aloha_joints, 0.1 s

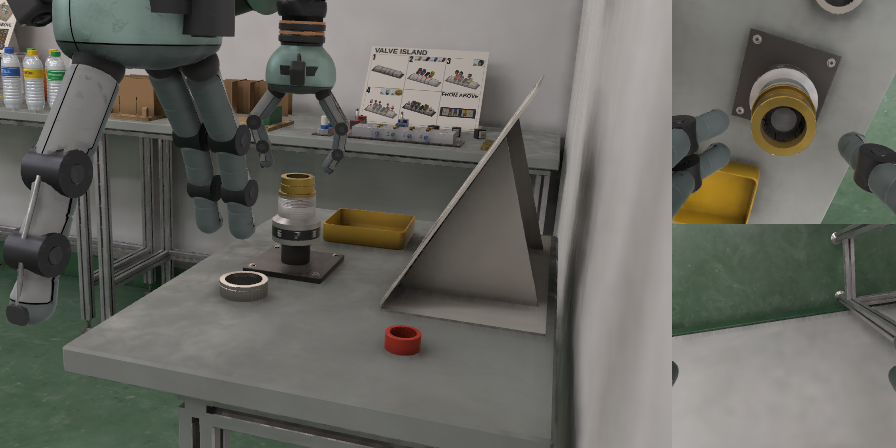R joints 27 0 87 0 -114 -90, 545 -237 1063, 0 0 -100, 0 100 0, 126, tips 0 -75 146, 12 74 147, -12 74 147. L joints -11 27 118 27 -105 32, 355 328 1002, 0 0 -100, -94 -34 0, 66, tips 0 42 145, 12 -41 147, -12 -41 147. Torso joints 921. Base. Camera 761 -515 1170, -37 89 -27, 92 39 4
[-0.189, 0.465, 2.066, 0.468, -1.828, 0.567, 0.52, 0.000, 0.042, 0.145, 0.012, -0.041, 0.147, -0.012, -0.041, 0.147, 0.471, 0.000, 1.517, -0.001, -1.988, -1.572, 1.00, 0.000, -0.075, 0.146, 0.012, 0.074, 0.147, -0.012, 0.074, 0.147, 0.921, 0.000, 0.000, 0.000]

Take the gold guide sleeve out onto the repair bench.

[-0.188, 0.466, 2.068, 0.469, -1.829, 0.565, 0.53, 0.000, 0.042, 0.145, 0.012, -0.042, 0.147, -0.012, -0.041, 0.147, 0.471, -0.001, 1.517, -0.002, -1.988, -1.572, 1.00, 0.000, -0.075, 0.146, 0.012, 0.074, 0.147, -0.012, 0.074, 0.147, 0.921, 0.000, 0.000, 0.000]
